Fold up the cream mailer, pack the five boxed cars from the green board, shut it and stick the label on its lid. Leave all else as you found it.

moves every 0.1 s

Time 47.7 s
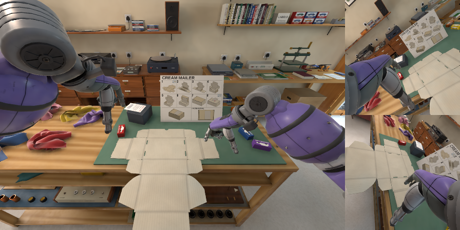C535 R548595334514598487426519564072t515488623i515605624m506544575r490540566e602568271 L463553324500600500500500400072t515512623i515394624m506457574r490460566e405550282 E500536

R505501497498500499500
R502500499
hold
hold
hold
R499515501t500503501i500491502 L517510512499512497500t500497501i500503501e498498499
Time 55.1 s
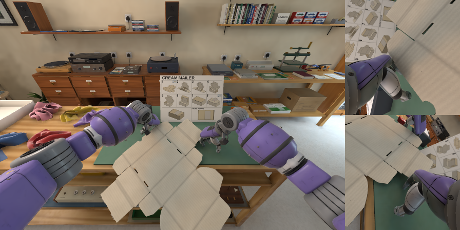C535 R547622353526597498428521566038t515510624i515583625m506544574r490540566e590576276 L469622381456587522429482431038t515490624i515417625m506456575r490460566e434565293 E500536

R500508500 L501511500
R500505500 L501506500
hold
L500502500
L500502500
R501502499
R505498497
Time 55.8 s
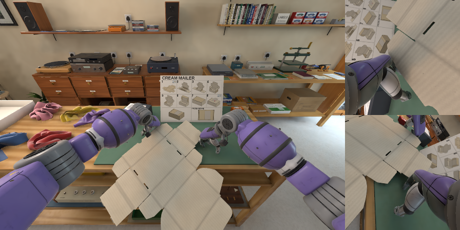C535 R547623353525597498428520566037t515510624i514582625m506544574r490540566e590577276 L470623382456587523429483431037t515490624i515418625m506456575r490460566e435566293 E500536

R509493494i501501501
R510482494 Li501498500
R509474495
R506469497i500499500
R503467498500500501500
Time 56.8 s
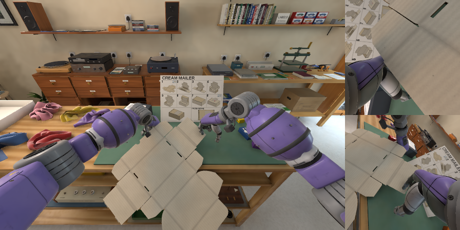C535 R541602354513599506428506569037t515511624i515583626m506544574r490540566e592573277 L470623382456587523429483431038t515490624i515418625m506456575r490460566e435566292 E500536

R470500512506502509500
R475508513505502507500 Li500497501
R483517514503501504500
R491522510
R497523506
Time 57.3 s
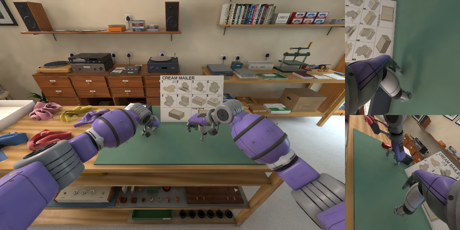C535 R529608360503599512430494571037t515511624i515582626m506544574r490540566e585578278 L470623382456587523429483431037t515490624i515418626m506456575r490460566e435566292 E500536

R500523504
R500522504 Li501496500
R500521504
R501520503
R501517502 Li501496499
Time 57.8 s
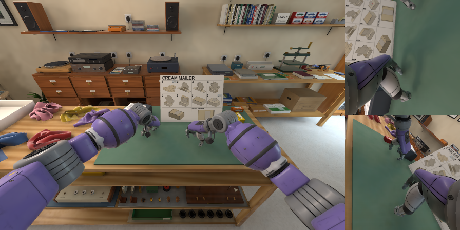C535 R529620362503599512430493571037t515511624i515582626m506544574r490540566e582582277 L470623382456587523429483431038t515490624i515418626m506456575r490460566e435566292 E500536

R500512502
R500509501
R500506500
R500503500
hold
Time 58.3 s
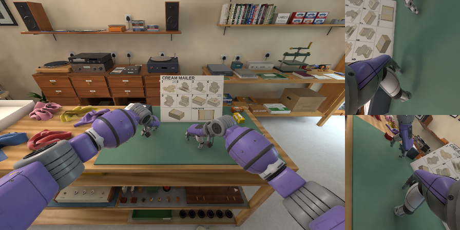C535 R529624363503599513430493571038t515510624i515582626m506544574r490540566e581583276 L469623382456587523429483431038t515490624i515417625m506456575r490460566e435566292 E500536

Li500497501
hold
hold
hold
Rt501500500 Li501496500
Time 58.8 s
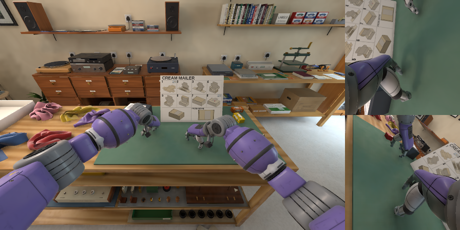C535 R529624363504599513430493571037t514510624i515582626m506544574r490540566e581583277 L470623382456587523429483431038t515490624i515418626m506456575r490460566e435566293 E500536

hold
hold
Rt501501500
hold
hold
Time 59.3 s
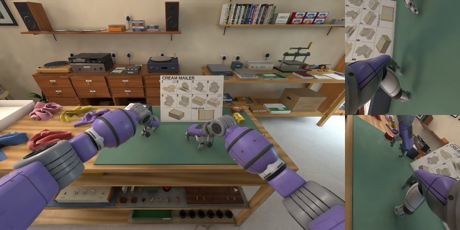C535 R529624363504599513430494571037t515511624i515582626m506544574r490540566e581583277 L469623382456587523429483431038t515490624i515417626m506456575r490460566e435566293 E500536

hold
Rt502501500
Li501495500
hold
hold
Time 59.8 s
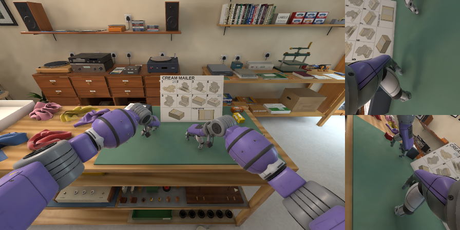C535 R529624363504599513430494571037t515511624i515582626m506544574r490540566e581583277 L469623382456587523429483431038t515490624i515417626m506456575r490460566e435566293 E500536

hold
hold
hold
Rt502500501
hold
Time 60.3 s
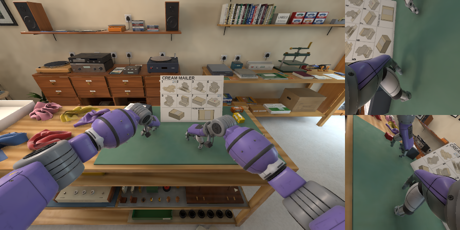C535 R529624363504599513430494571037t515511624i515582626m506544574r490540566e581583277 L469623382456587523429483431038t515490624i515417626m506456575r490460566e435566293 E500536

Li501495499
hold
Rt502500500
Li500496500
hold
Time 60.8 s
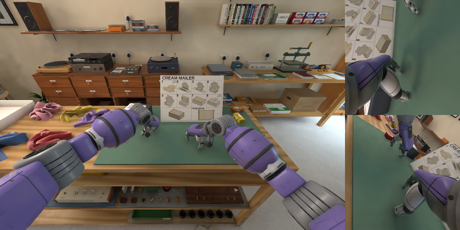C535 R529624363504599513430494571037t515511625i515582626m506544574r490540566e581583277 L469623382456587523429483431038t515490624i515417625m506456575r490460566e435566292 E500536

Li500496501
Rt502500499
hold
hold
Li501496500
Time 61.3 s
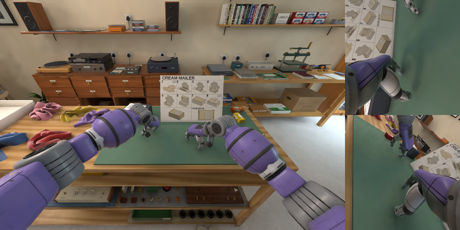C535 R529624363504599513430494571037t515511624i515582626m506544574r490540566e581583276 L469623382456587523429483431038t515490624i515417625m506456575r490460566e435566292 E500536

E498502
E487519
E468548
Rt502501501 E448579
E436596
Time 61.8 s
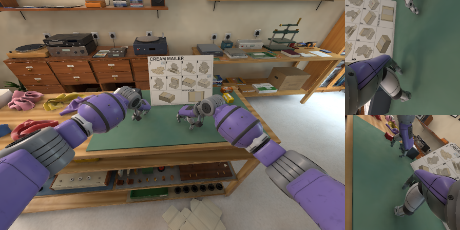C545 R514621367502599513422493563037t515511624i515582626m506544574r490540566e575579287 L453620379454587518437483424038t515490624i515417625m506456575r490460566e429563286 E494546

E437594
E453570
hold
hold
hold
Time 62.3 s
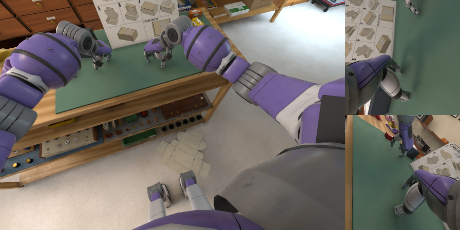C565 R482614371499599513410494543037t515511625i515582626m506544574r490540566e560573307 L419614369451587507457483412038t515490624i515417625m506456575r490460566e417556273 E480566

hold
hold
hold
hold
Rt501500500
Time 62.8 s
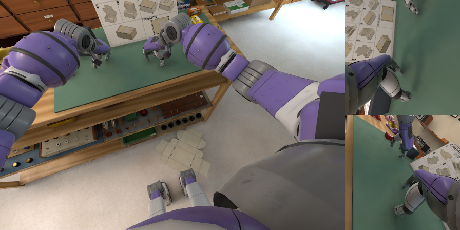C565 R481614371499599513410494543037t515511625i515582626m506544574r490540566e560573308 L419614369451587507457483411038t515490624i515417625m506456575r490460566e417556273 E480566

hold
Li500496500
R499489501 L500490500
R500473500e505490508 L500473500
R511467494500499501500 L499465488499500497500i500501500e479486491
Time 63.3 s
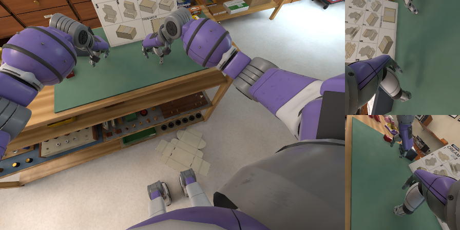C565 R481608371499599513410493543037t516511625i515582626m506544574r490540566e561571309 L419608368451587506457482411040t515490624i515414625m506456575r490460566e416554272 E480566

R526473485499497501500t499500500 L499471469499501493500i500503500
R540483477498496502500 L497481453499501490500
R550493471497495502500 L496490442498501487500i500502500
R555499468496495502500 L495495437498501485500
R556500468496494502500 L495496435498501484500
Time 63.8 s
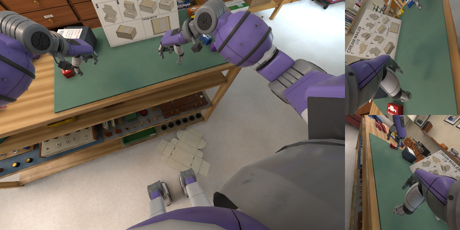C565 R503600358495599510407492536037t515511625i515582626m506544574r490540566e586568301 L418598343469595506453490413038t515490624i515417625m506456575r490460566e395554250 E480566

R554500469497494502500 L496497437498501485500e471491440
R555500469497495502500 L496497437498500485500
R555503468496494502500 L496499437498500485500
R555505468496493502500 L496501436498501485500
R551515470498491502500 L498511440498500489500
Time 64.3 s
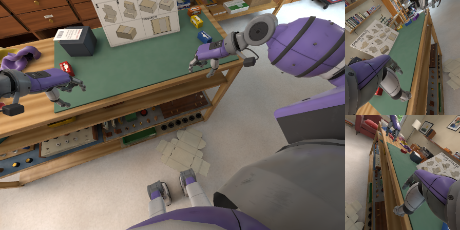C565 R533601340490599504404489526037t515511625i515582626m506544574r490540566e614550283 L417597308495600504450502413038t515490624i515417625m506456575r490460566e383545216 E480566

R547527471499488501500 L499525444497499494500
R544536472499486501500 L501536447497498498500
R541538474499486501500 L502538452498498500500
R542540474499486501500e504498491 L502528466498499500500
R540540473500485501500 L501511487
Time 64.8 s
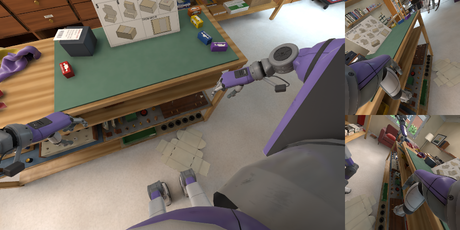C565 R556620325487599500401487502037t515511625i515582626m506544574r490540566e621537276 L418613282500600501453501412038t515490624i515417625m506456575r490460566e383534198 E480566

R537542473501484499500 L500502498
R534544473500483497500
R531546473500482496500
R528548473501482496500
R519534480501487497500
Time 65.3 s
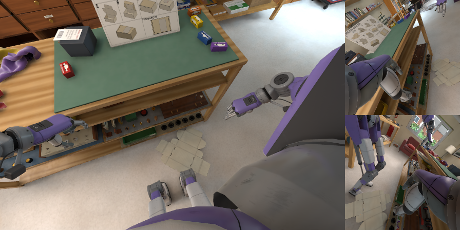C565 R575644310490599498405490471037t515511625i515582626m506544574r490540566e619553268 L418614281500600500453500412038t515490624i515417625m506456575r490460566e383534197 E480566

R508515491500494498500
hold
hold
hold
R500500501
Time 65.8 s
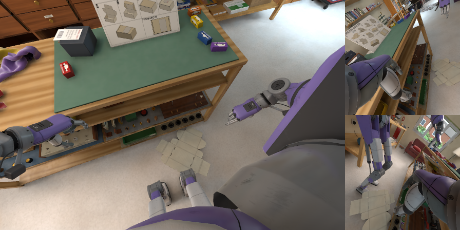C565 R577648308492600497406491466037t515511625i515582626m506544574r490540566e618555268 L418614281500600500453500412038t515490624i515417625m506456575r490460566e383534197 E480566

R502502501500500498500
R504505501501501496500
R507508502502502495500
R510510503502503493500
R513512505503503490500
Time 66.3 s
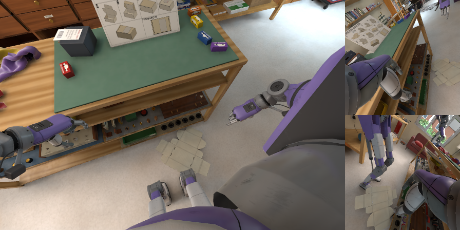C565 R580651309500600499405499468037t515511625i515582626m506544574r490540566e618555268 L418614281500600500453500412038t515490624i515417625m506456575r490460566e383534197 E480566

R516514507504503488500
R518515509505504487500e499504498
R520516511507505487500e499505497
R521516513509505486500e499503498
R522515516511506485500e499503498
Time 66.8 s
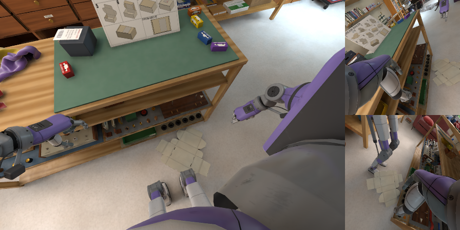C565 R592659315525596509406526478037t515511625i515582626m506544574r490540566e617557267 L418613281500600500453500412038t515490624i515417625m506456575r490460566e383534197 E480566

R521513519513506486500e498505497
R520510520514505487500
R518508523516504488500
R515506525518502490500
R510502527520501493500e499504497
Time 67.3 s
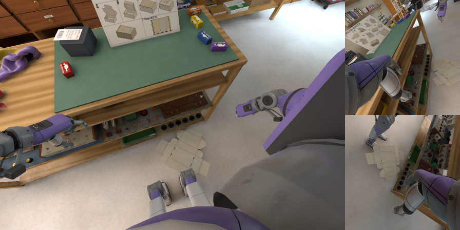C565 R603664328547582532414551497037t515511625i515582626m506544574r490540566e616560266 L418614281500600500453500412038t515490624i515417625m506456575r490460566e383534197 E480566

R505499527521500495500e499504498
R498497527521497497500e498505497
R490496525520495501500e497507497
R483495521519492504500e497507496
R477495515516489506500e497507496
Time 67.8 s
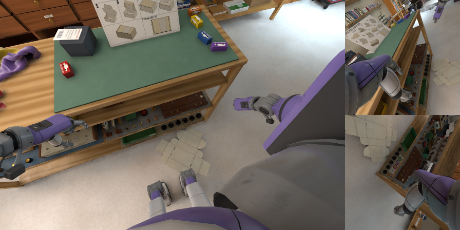C565 R601662342546564562414550511037t515511625i515582626m506544574r490540566e615563265 L418614281500600500453500412038t515490624i515417625m506456575r490460566e383534197 E480566

R470495509514487508500e496507496
R464497503511485509500e496507496
R461500494507482510500e496507497
R460502485503480511500e496507497
R460505477498479510500e496506497
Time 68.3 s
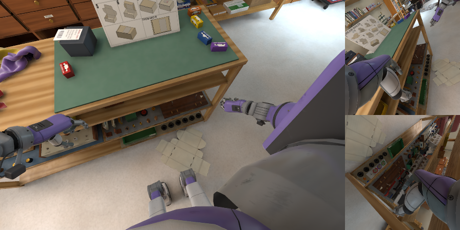C565 R579661343512557581406533491037t515511625i515582626m506544574r490540566e612567263 L418614281500600500453500412038t515490624i515417625m506456575r490460566e383534197 E480566

R463510468494478508500e496507498
R467512462491478507500e497506498
R472514457489479505500e496506498
R479516453486479502500e496506498
R487517451484480499500e496506499
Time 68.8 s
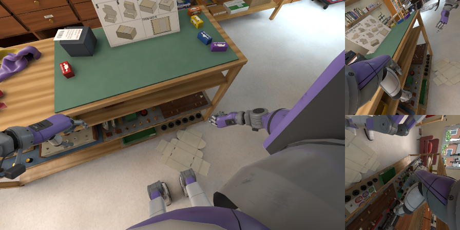C565 R561668320474570567415517450037t515511625i515582626m506544574r490540566e610570261 L418614281500600500453500412038t515490624i515417625m506456575r490460566e383534197 E480566

R495518450483481496500e496505499
R501517451483482493500e496505499
R508516453483484491500e496505499
R513515457484486490500e497505499
R516512462485487488500e497504500
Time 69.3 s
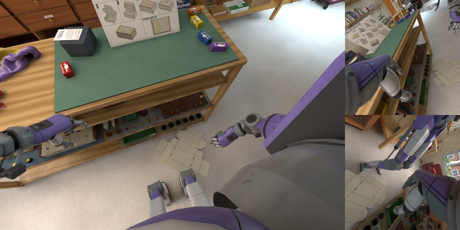C565 R562678292469590532437506422037t515511625i515582626m506544574r490540566e609573260 L418614281500600500453500412038t515490624i515417625m506456575r490460566e383534197 E480566

R519510466486488487500e497504500
R521508471488490487500e497503500
R520507476490492488500e497503500
R519505480492493488500e497503500
R517503485493494490500e498503499
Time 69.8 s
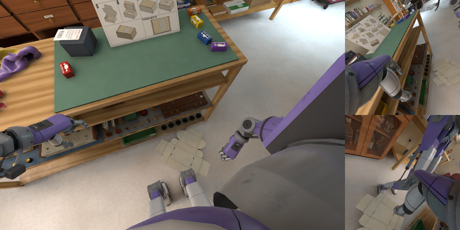C565 R574683276488599508453501412037t515511625i515582626m506544574r490540566e607575259 L418614281500600500453500412038t515490624i515417625m506456575r490460566e383534197 E480566

R515502488494495491500e498502500
R512501491496497492500e499501500
R509501494498498494500e499501500
R505501496498498497500e499501500
R502500499499499499500
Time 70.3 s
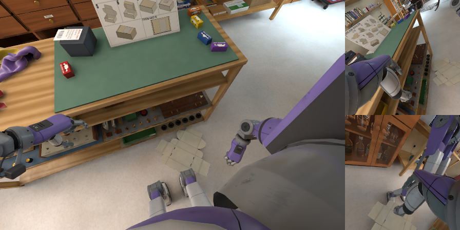C565 R580684271500600500459500409037t515511625i515582626m506544574r490540566e607576259 L418614281500600500453500412038t515490624i515417625m506456575r490460566e383534197 E480566

hold
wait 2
Rt500496500i500506499m500500503
Rt500483499i501521495m499506517r500500510
Rt499468494i503536489m498537538r498518537
Rt500461484i505535486m498569534r496561547
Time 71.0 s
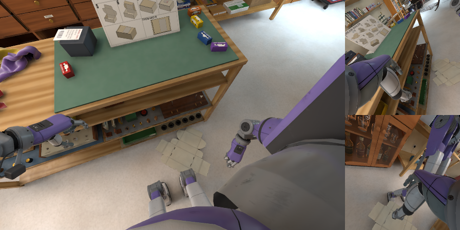C565 R580683271500600500459500409069t515494624i516604621m505552596r490541582e607576259 L418614281500600500453500412038t515490624i515417625m506456575r490460566e383534197 E480566

Rt498471483i505525486m499578512r496579528
Rt500484488i503513491r500570499
Rt501494494
Rr501515493
hold
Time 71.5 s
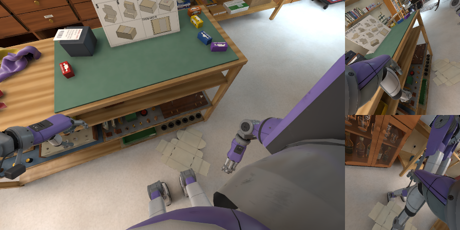C565 R580683271500600500459500409096t515464607i521630607m504630608r488629605e607576259 L418614281500600500453500412038t515490624i515417625m506456575r490460566e383534197 E480566

R500502499 L500502500
R501505498e501504501 L501506500e499505501
R501509498e502507503 L501511499499500500500e499509501
R500512498499500500500e503511504 L500514499e499512501
R500515500e502514505 L500516500e499514501
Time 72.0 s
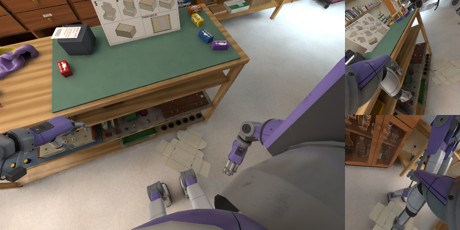C565 R581683268500600499459499409096t516464607i521630607m504630608r487631605e608575259 L418614279500600499453499412038t515490624i515417625m506456575r490460566e383534196 E480566

R500519500e502517504 L500519500e498516502
R500522500e501520504 L500522500500500500500e498519502
R500525500e499522503 L500524500e499521502
R500525500e498522503 L500525500e499521502
R500522500e499520503 L500522500e499519502
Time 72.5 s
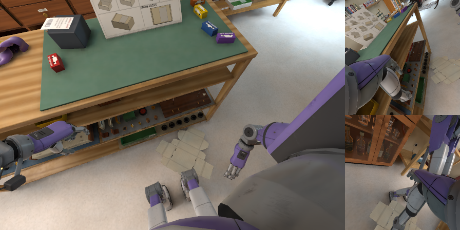C565 R583683264500600499459499409096t516464607i521630607m504630608r487631605e609573257 L420615275500600499453499412038t515490624i515417625m506456575r490460566e384532194 E480566

R500521501e500519502 L500520500e499518501
R500519501e501518502 L500519500e499517501
R500520500e500519502 L500520500e499518502
R500519501e500517502 L499518501e499516502
R500519501e499518502 L500520500e499517502
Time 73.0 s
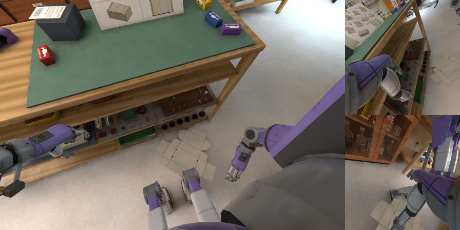C565 R584683262500600499459499409096t516464607i521630607m504630608r487631605e609573255 L421614273500600499453499412038t515490624i515417625m506456575r490460566e384531192 E480566

R500520500e500518502 L500520500e499518502
R500521500e500519502 L500520501e499518502
R500520501e500518502 L500520500e499517502
R500521500e499520502 L500521500e499518502
R500520500e500519502 L500520500e499517502
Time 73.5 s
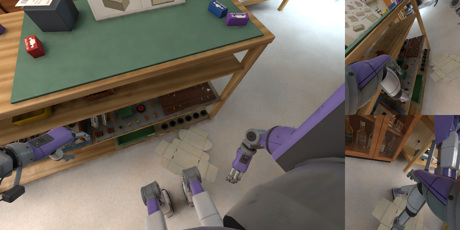C565 R585683260500600499459499409096t516464607i521630607m504630608r487631605e610572254 L421614271500600499453499412038t515490624i515417625m506456575r490460566e384529191 E480566

R500521500e499519502 L500521500e499518502
R500520501e499519502 L500521500e499517502
R500521500e499520502 L500522500e499518503
R499520500e500519502 L500520501e499516503
R500521500e500519503 L500520501e499517503
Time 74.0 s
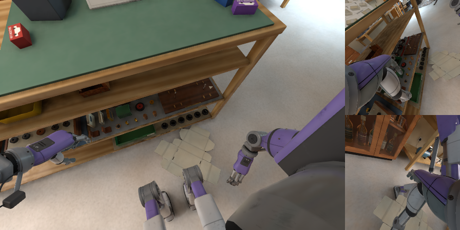C565 R585684257500600499459499409096t516464607i521630607m504630608r487631605e610572253 L423615268500600499453499412038t515490624i515417625m506456575r490460566e385528190 E480566

R500522500e499520503 L499521500e499517503
R500520500e500518502 L500520499e498515503
R500519500e501518503 L500519501e498515504
R500521501e500519503 L500521501e498517505
R500522500e500520503 L500523500e498516505
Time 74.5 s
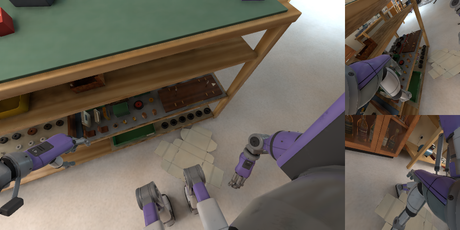C565 R587683254500600499459499409096t516464607i521630607m504630608r487631605e611571251 L424614265500600499453499412038t515490624i515417625m506456575r490460566e385525189 E480566

R500521500e501519504 L499520500e498514505
R500522500e501520504 L500522500e498516505
R499521501e501520504 L500521501e498515506
R499521501e501520504 L501522500e498514507
R500521501e501519505 L500521500e498513507
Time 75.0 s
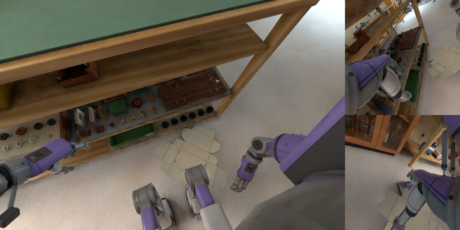C565 R588682250500600499459499409096t516464607i521630607m504630608r487631605e613568250 L425613261500600499453500412038t515490624i515417625m506456575r490460566e385520188 E480566

R500520500501500500500e502517505 L500519500e498511507
R500516501e504514505 L500515500501500500500e498508507
R500512500e504511505 L500512500e499505506
R500508501e502508504 L500508500e499504504
R500505501e501504502 L500504500e500502502
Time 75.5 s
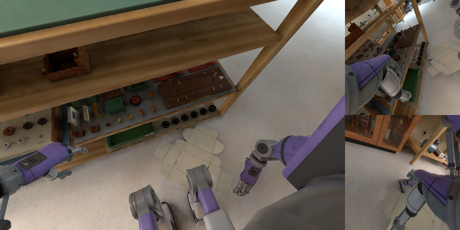C565 R589678247500600500459500409096t516464607i521630607m504630608r487631605e616564249 L426609258500600500453500412038t515490624i515417625m506456575r490460566e385513188 E480566

hold
hold
hold
hold
hold
Rt500501502i500498503m500499501r500499500
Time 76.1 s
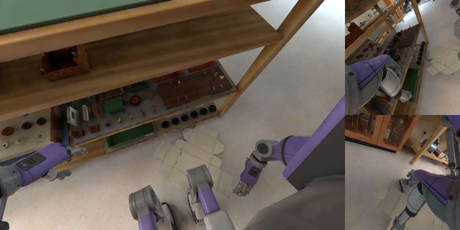C565 R589678247500600500459500409096t515464607i521630607m504630608r487631605e616564249 L426609258500600500453500412038t515490624i515417625m506456575r490460566e386512188 E480566

Rt500507507i500491509m500494506r500496503
R500500500t500516512i500484513m500488511r500489509
Rt502520513i500483512m500486512r500486511
Rt503516509i500484508m500484510r500485511
Ri500490505m500487507
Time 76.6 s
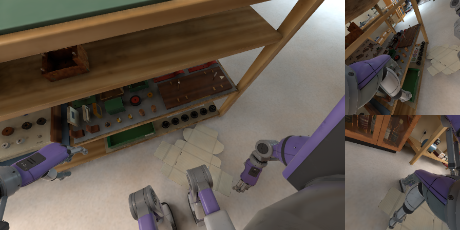C565 R589678247500600500459500409096t518485622i521608623m504612623r487615618e616564249 L426609258500600500453500412038t515490624i515417625m506456575r490460566e386512188 E480566

Rt498504502r500490505
hold
Rr500496502
R501501498502497502500t499508501i500492501m500496500r500494501
R504503491509489506500t500514501i500487501m500490500r500489500
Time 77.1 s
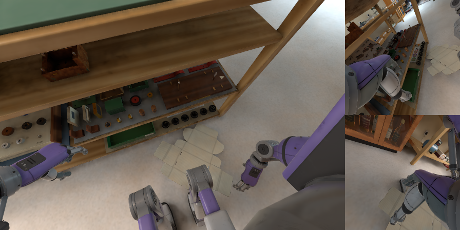C565 R589679247497600503463502407094t515493624i521600625m504604625r487604622e616564249 L426609258500600500453500412038t515490624i515417625m506456575r490460566e386512188 E480566

R506505486515482510500t500515501i500486501m500488500r500488500
R506506484517478512500t500513500i500488500m500488500r500488500
R507506485518478512500t500506500i500490500m500488500r500487500
R507506485518478512500t500506500i500496500m500489500r500495500
R507506485517478511500t500504500i500497500m500495500r500495500
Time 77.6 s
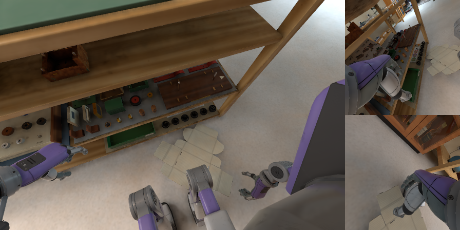C565 R592682239469591528499529404061t515508624i521584625m504585625r488587622e620559242 L426609258500600500453500412038t515490624i515417625m506456575r490460566e386512188 E480566

R507506486516480511500m500501500r500497500
R507507488516480511500t500512499i500492499m500498499
R506507488516480511500t500503500i500498500m500498500e492506464
R506507488516480511500t500498500i500502500e487509456
R508507486517479511500e481513456
